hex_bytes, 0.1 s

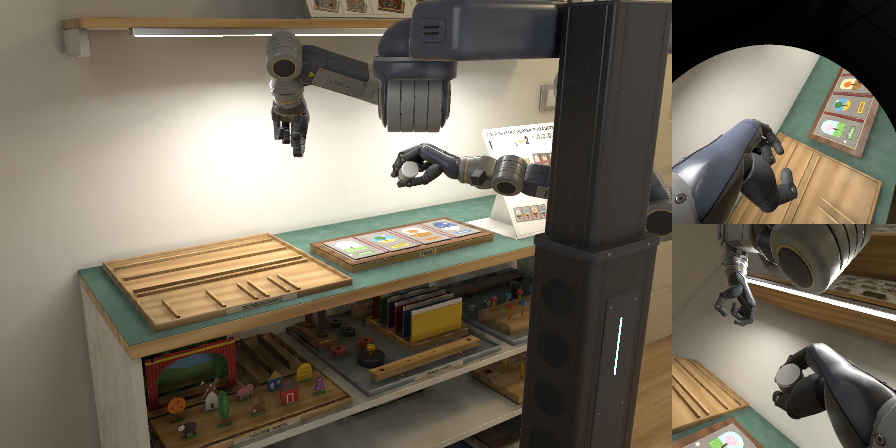R 140 296 1399, -79 55 26, -48 -83 28, 9, tips 15 34 124, 23 58 125, 7 59 125, -10 43 57, -22 42 52. L -77 235 1314, 0 100 0, -3 0 -100, 11, tips 17 -28 106, 17 -66 108, 6 -43 74, -10 -41 66, -21 -39 60. Base. Camera 1337, 0 28 96, 100 1 0

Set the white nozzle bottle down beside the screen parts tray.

83F8278267DF79D74BFEA80480E7F48008008008008008008008008008008008007CF83B79A805803849E18800800800800800800800800800800800800800800800800800800
